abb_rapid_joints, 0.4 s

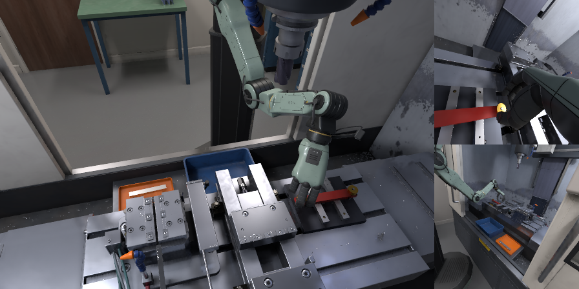R joints -50 43 82 -28 -98 39, 594 481 1044, 0 0 -100, 100 0 0, 41, tips 19 26 149, 31 87 150, 8 86 150, -13 48 79. Torso joints 669. Base. Camera 1119 414 1730, -64 -26 -73, -39 92 2
MoveAbsJ [-49.7,42.5,82.3,-27.7,-97.9,39.5], vmax, fine, tool0;
g_MoveTo 41.5;
Set_thumb [19.3,26.0,148.9];
Set_index [31.0,86.7,150.1];
Set_middle [8.0,86.5,149.6];
Set_ring [-13.3,48.2,79.5];
Set_torso [668.8];
Set_base [0.0,0.0,0.0];

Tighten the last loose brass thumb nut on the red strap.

MoveAbsJ [-47.1,39.8,87.9,-18.7,-94.8,24.6], vmax, fine, tool0;
g_MoveTo 41.6;
Set_thumb [19.4,25.8,148.9];
Set_index [31.0,86.8,150.0];
Set_middle [8.0,86.6,149.6];
Set_ring [-13.3,48.2,79.6];
Set_base [-0.1,0.0,0.0];
